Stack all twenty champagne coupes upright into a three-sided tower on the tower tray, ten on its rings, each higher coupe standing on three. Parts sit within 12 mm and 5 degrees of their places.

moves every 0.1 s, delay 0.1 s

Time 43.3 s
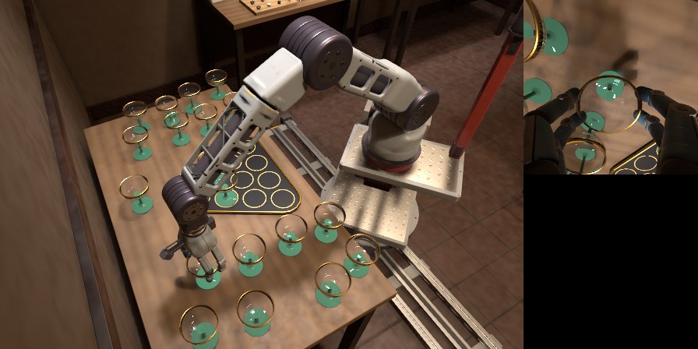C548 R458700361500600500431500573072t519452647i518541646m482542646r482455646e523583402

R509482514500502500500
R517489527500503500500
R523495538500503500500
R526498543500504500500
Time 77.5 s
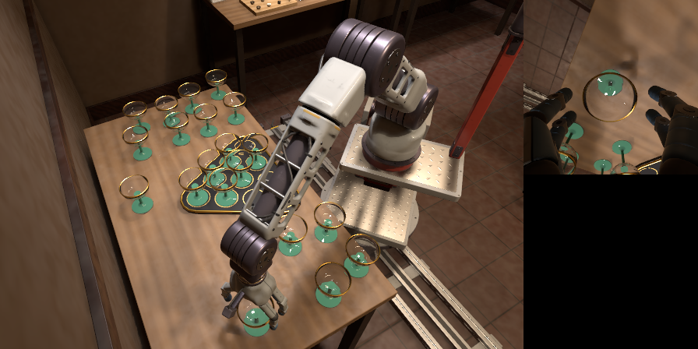C548 R491699330500600500415500553103t519440647i518560647m482560647r482440647e541578387

R500517501
R500510500
hold
hold
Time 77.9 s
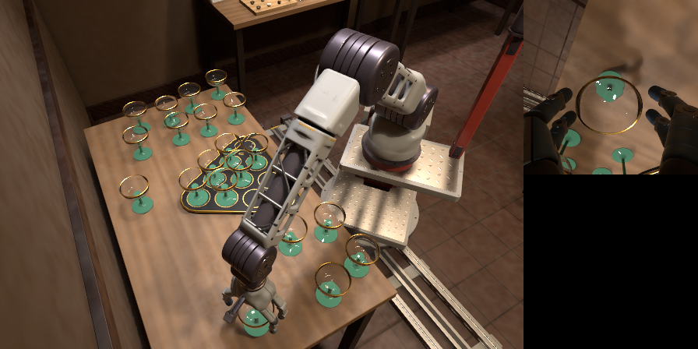C548 R491703331500600500415500553103t519440647i518560647m482560647r482440647e539581385

Rt500504500i500499500m500499500r500502500
Rt500507500i500496500m500495500r500505500
Rt500510500i500492500m500492500r500508500
Rt500509500i500490500m500490500r500510500
Rt500507500i500489500m500489500r500511500
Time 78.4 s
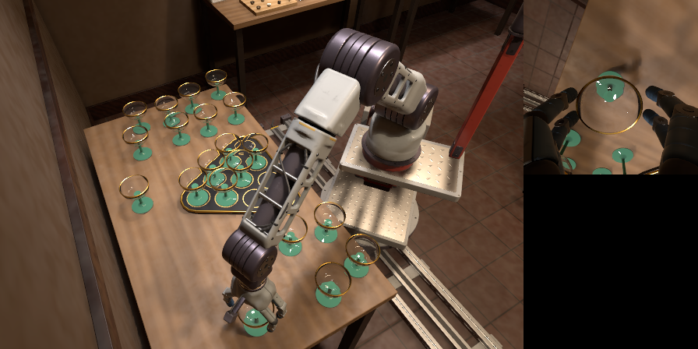C548 R491703331500600500415500553089t519449647i518554647m482554647r482446647e540581385

Ri500489500m500489500r500511500
Rt500498500i500496500m500495500r500505500
Rt500491500i500496500m500495500r500501500
Rt500498500m500497500r500503500
